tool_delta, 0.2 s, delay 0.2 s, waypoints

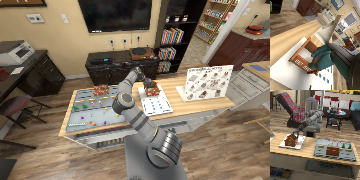R 113 601 562, 2 100 4, 99 -2 11, 21, tips 12 22 105, 20 56 106, 6 56 105. Base. Camera 1554, 0 76 65, 100 0 0

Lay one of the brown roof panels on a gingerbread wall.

R501489498500500500501t500500500i500500500m500500500 B500500500
